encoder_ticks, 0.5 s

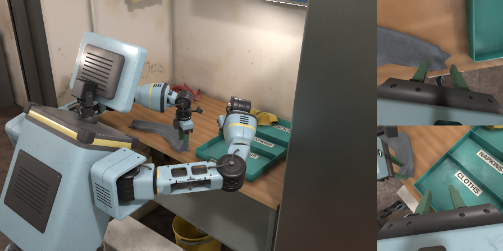R joints 121 50 -72 84 -79 77 -20, 629 -254 138, 32 47 -83, 82 -57 -1, 43. L joints 132 -7 -102 54 -75 88 30, 578 -59 48, 3 5 -100, -49 -87 -6, 51. Torso joints 368. Base. Camera -620 -1073 969, 68 56 -47, 63 -77 0
3420,2619,1234,3009,1150,2922,1817,43,3555,1965,889,2661,1197,3054,2394,51,368,0,0,2048

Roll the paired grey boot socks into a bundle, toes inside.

3420,2619,1234,3010,1150,2922,1817,43,3523,1968,873,2668,1178,3023,2399,55,368,0,0,2048
